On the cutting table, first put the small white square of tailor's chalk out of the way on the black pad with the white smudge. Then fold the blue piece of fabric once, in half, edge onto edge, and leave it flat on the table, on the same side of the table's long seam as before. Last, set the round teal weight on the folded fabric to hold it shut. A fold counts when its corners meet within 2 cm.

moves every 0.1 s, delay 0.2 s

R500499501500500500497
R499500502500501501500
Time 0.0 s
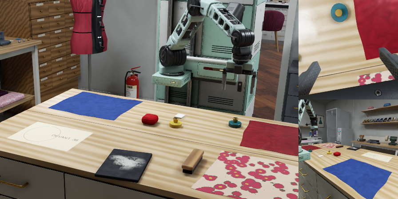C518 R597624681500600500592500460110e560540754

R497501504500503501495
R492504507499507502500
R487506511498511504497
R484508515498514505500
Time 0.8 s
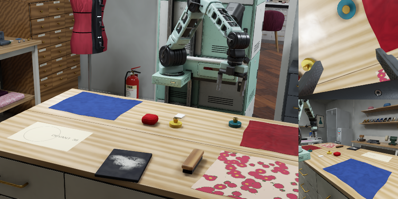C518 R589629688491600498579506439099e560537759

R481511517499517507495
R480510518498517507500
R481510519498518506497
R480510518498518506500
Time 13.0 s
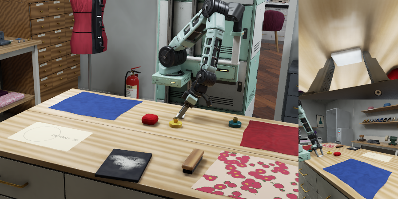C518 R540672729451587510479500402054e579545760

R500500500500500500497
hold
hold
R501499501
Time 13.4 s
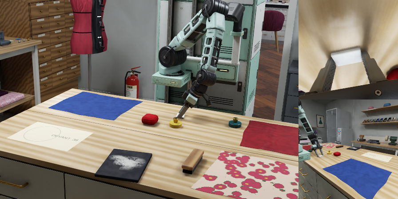C518 R540672729451587510479500402049e579545760

R501495501
R500490501
R500484501
R500481500
R500483500
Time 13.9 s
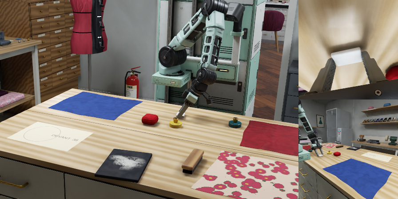C518 R540670729451587510479500402049e578544761

R500488500
R500494501
hold
hold
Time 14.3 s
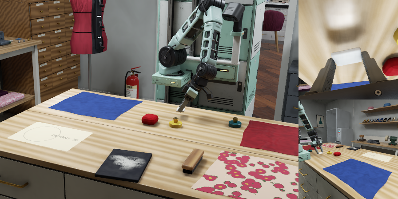C518 R540664729451587510479500402049e575540765

R498495496500499500500
R495490490500497500500
R490483481500495501500
R485480472500493502500
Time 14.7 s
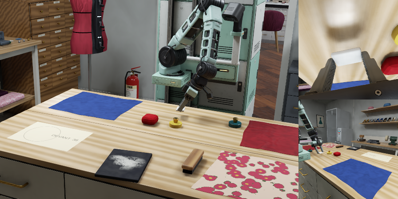C518 R539662728451587510480500402049e575539766

R480481462499490502500
R476487457499488502500
R474493453499487502500e487507480
R474498452499487502500
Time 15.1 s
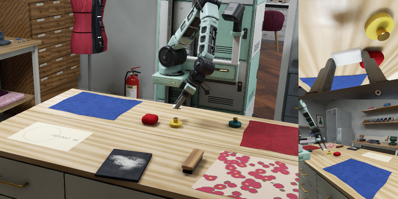C518 R533655714449586503492499400049e571537765

R473500450499487502500
R474501450499486502500
R473500450499486502500
R474500451499486502500
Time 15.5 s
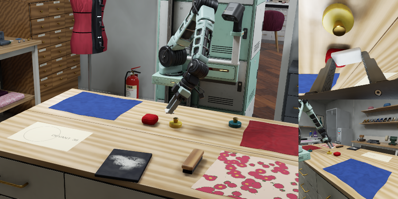C518 R522655694447584493510499401049e566541756

R474500450499486502500
R474500450499486502500
R474500450499486502500
R475500451499486502500
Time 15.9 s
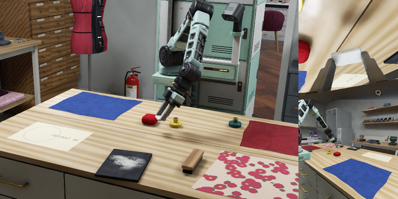C518 R511655672447583482530499405049e560548745

R474500450499486502500
R475500451499486502500
R475500451498486502500
R476500451498486501500
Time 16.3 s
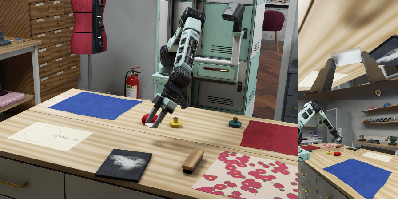C518 R501655651449581472548499412049e550555735

R476501451499486501500
R476503452499487502500
R478509456499490502500
R481514461499493501500
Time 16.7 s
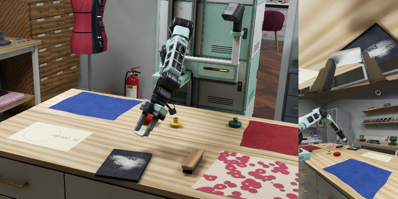C518 R491656630454580462564500423049e537565726

R484519467499495500500
R487521472
R492519481
R496515489499499500500
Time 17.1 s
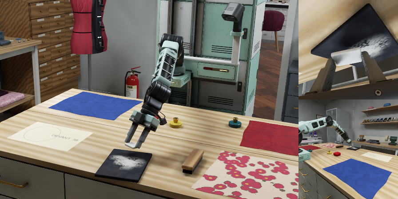C518 R483662614456579457571501429049e525583719

R499509496
R500505499
hold
hold
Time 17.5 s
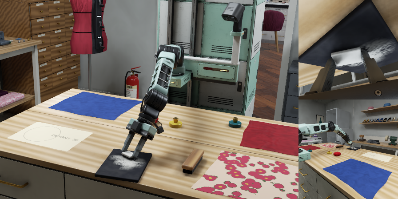C518 R481668610457579456571500430049e522595716

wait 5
R501499501500500500519
hold
hold
R501499501
hold
hold
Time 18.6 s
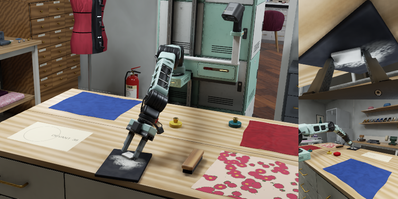C518 R481668610457579456572500430068e522596716

R500496501500500500479
R500490502
R500481509500501499460
R499472518500503498500e498463509
R497469529500505497500
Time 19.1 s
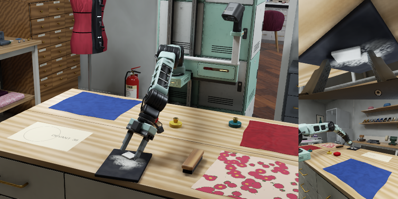C518 R481667610457579456572500430068e522594716

R494475541501507496500
R493484551501509495500
R493492556501510494500
R493497558502510494500
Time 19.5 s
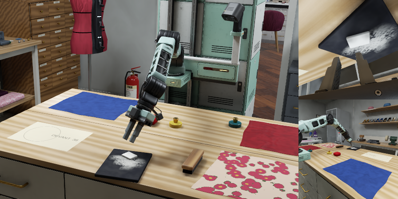C518 R479657621457581459567497426028e522576722

R492499559502510494500
R492499560502511494500
R492499560501511494500
R492499559501511494500
